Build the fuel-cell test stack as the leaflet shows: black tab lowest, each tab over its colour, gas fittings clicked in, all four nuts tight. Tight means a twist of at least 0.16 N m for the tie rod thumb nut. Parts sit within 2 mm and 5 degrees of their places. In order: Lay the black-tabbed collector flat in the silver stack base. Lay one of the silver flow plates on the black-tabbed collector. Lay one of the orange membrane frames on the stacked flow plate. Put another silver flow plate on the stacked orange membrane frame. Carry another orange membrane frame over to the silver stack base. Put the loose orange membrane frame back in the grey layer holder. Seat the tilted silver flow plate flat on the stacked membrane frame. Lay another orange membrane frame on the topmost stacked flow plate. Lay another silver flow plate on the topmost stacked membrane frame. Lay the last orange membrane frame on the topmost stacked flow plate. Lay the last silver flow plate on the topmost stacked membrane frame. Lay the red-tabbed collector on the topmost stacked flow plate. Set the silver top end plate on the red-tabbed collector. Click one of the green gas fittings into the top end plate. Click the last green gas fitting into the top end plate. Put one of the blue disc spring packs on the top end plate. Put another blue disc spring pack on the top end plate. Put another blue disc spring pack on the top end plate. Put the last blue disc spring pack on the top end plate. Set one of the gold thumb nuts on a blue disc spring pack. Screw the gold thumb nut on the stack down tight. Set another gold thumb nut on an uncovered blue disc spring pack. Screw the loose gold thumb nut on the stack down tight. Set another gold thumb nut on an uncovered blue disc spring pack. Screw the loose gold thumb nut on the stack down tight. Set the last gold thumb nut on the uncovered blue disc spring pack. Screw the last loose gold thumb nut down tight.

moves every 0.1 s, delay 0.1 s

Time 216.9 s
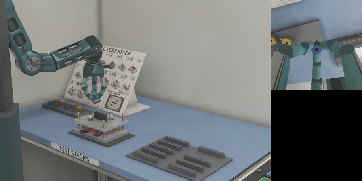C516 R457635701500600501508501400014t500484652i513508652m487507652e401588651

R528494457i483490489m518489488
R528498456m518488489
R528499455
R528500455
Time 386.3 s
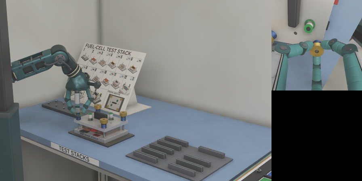C516 R445639656501600500415501447022t500483650i515509651m481511652e366594632

Rt500514493i480489488m523487487
Rt500501499i498499499m503499499
Rt500499500i501500500m499500500
R498500502t500499500i501500500
Rt500499500i500500499m498501500
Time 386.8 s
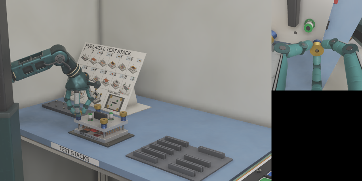C516 R445639656501600500415501447025t500481651i518510652m480512652e366594632

Rt500498500i500500499m498501500
Rt500497500i501500499m497502500
Rm499501500
hold
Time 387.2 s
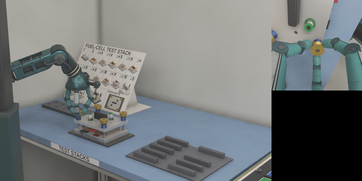C516 R445639657500600500414501448031t500478651i520512652m477513652e366594632

Ri500500499
R499497500
R500491499
R500485499500498500500t500495501i505503501m496502500
